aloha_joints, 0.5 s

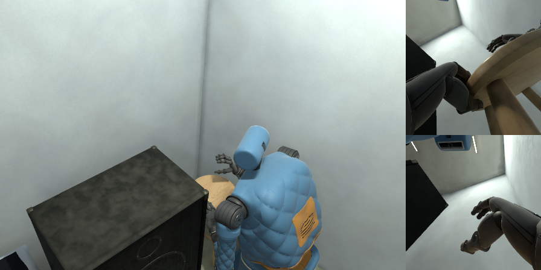R joints 17 2 10 101 137 -69 -108, 557 -154 609, 59 80 6, -3 -5 100, 72, tips 17 2 124, 28 91 125, 6 91 125, -17 92 121. L joints 16 13 -48 82 27 61 -29, 496 14 449, 92 -38 -14, -13 5 -99, 27, tips 17 -17 124, 25 -59 123, 6 -62 122, -14 -61 120. Torso joints 10. Camera -267 1078 2036, 48 -62 -63, -76 -65 6
[0.273, 0.234, -0.845, 1.440, 0.469, 1.064, -0.499, 0.28, 0.017, -0.017, 0.124, 0.025, -0.059, 0.123, 0.006, -0.062, 0.122, -0.014, -0.061, 0.120, 0.301, 0.028, 0.168, 1.757, 2.396, -1.211, -1.889, 0.75, 0.017, 0.002, 0.124, 0.028, 0.091, 0.125, 0.006, 0.091, 0.125, -0.017, 0.092, 0.121, 0.010]

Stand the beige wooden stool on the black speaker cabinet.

[0.159, 0.374, -0.787, 1.573, 0.490, 1.115, -0.479, 0.13, 0.020, -0.054, 0.113, 0.024, -0.049, 0.119, 0.006, -0.062, 0.122, -0.014, -0.058, 0.119, 0.300, 0.036, 0.179, 1.541, 2.438, -1.393, -2.018, 0.76, 0.017, 0.002, 0.123, 0.027, 0.091, 0.124, 0.006, 0.092, 0.125, -0.017, 0.092, 0.121, 0.011]
